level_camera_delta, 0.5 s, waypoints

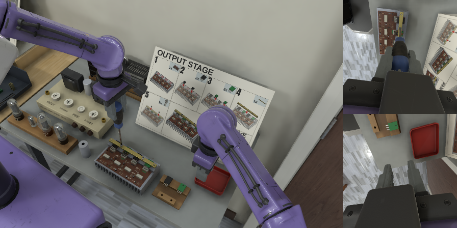R 123 738 423, 0 100 0, 53 0 85, 30. L -130 666 572, 1 100 0, 61 0 80, 29. Base. Camera 1709, 3 76 65, 100 -4 0

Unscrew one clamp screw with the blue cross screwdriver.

R499499501500500500500 L500490501500602500471 B500500500
